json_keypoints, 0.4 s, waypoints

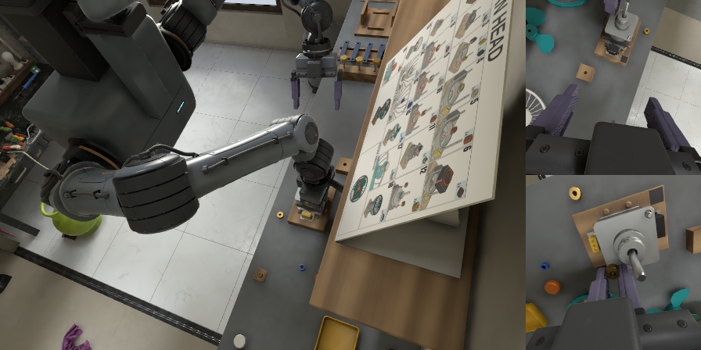R 480 -26 105, 0 0 -100, 10 99 0, 17. L 414 191 218, 9 -50 -86, -98 -17 0, 94. Base. Camera 631 -364 907, -34 40 -85, 91 36 -20
{"right": {"points": [480.1, -25.5, 224.6, 478.3, -44.0, 104.7, 482.0, -7.5, 104.6]}, "left": {"points": [403.4, 250.4, 321.8, 357.9, 181.1, 218.0, 470.2, 200.7, 218.2]}, "base": [0.0, 0.0, 0.000]}

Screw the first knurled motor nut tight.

{"right": {"points": [478.4, -29.7, 224.6, 469.9, -35.0, 104.6, 486.0, -23.1, 104.6]}, "left": {"points": [403.4, 250.4, 321.8, 357.8, 181.1, 218.1, 470.1, 200.8, 218.2]}}
